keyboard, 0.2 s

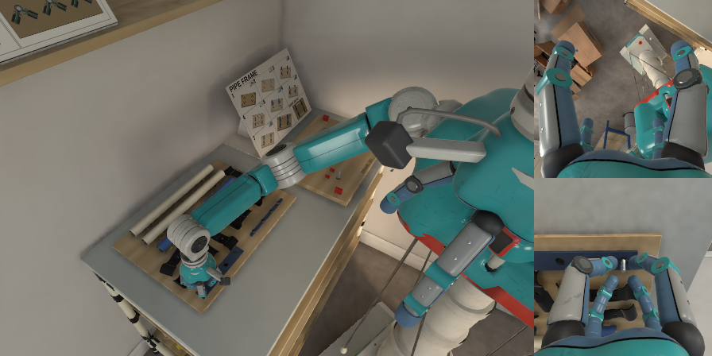R -163 770 396, 0 100 0, -98 0 -18, 22, tips 0 -18 123, 18 0 123, 0 18 123, -18 0 123. L 160 223 136, 0 100 0, -59 0 81, 126, tips 0 73 123, 73 0 123, 0 -73 123, -73 0 123. Base. Camera 1616, 0 70 72, 100 0 0

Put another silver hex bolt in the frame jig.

R> f8
